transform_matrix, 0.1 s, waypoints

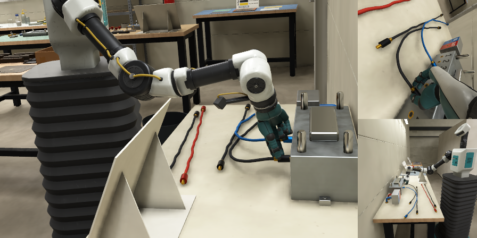R 532 -464 61, 25 -34 -91, 20 93 -29, 18, tips 16 31 124, 25 64 126, 7 65 125, -10 40 62, -21 40 54. Base. Camera 298 -1586 521, -1 96 -29, 100 -2 -9
matrix: -0.948 0.204 0.246 0.532 0.113 0.935 -0.337 -0.464 -0.299 -0.291 -0.909 0.061; gripper: 0.018; thumb: 0.016 0.031 0.124; index: 0.025 0.064 0.126; middle: 0.007 0.065 0.125; ring: -0.010 0.040 0.062; little: -0.021 0.040 0.054
base: 0.000 0.000 0.000

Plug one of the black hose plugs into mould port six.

matrix: -0.949 0.207 0.239 0.532 0.120 0.935 -0.334 -0.465 -0.292 -0.288 -0.912 0.060; gripper: 0.032; thumb: 0.015 0.023 0.124; index: 0.025 0.071 0.125; middle: 0.006 0.072 0.125; ring: -0.010 0.040 0.066; little: -0.021 0.040 0.056
